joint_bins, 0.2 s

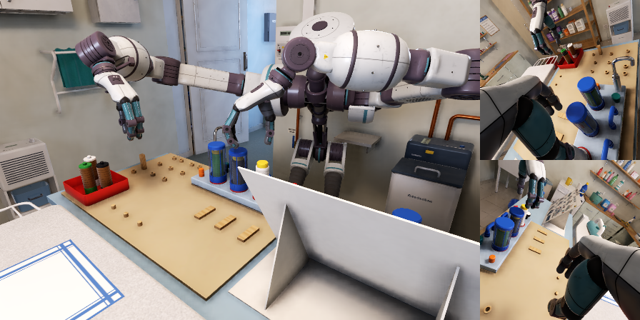R joints -28 118 78 77 126 -77 -47, 791 -435 231, 0 0 -100, 47 88 1, 55, tips 21 21 153, 30 96 155, 6 95 155. L joints 144 32 -89 104 99 -60 14, 699 -88 211, 0 0 -100, -48 88 0, 73, tips 22 -11 154, 30 -105 155, 6 -105 155. Torso joints 279. Base. Camera 1444 192 479, -85 -36 -38, -38 92 -2

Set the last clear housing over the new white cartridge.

128 128 128 128 128 128 128 117 128 128 128 128 128 128 128 128 128 129 139 126 132 125 125 134 158 128 128 128 128 128 128 128 128 128 129 128 128 128
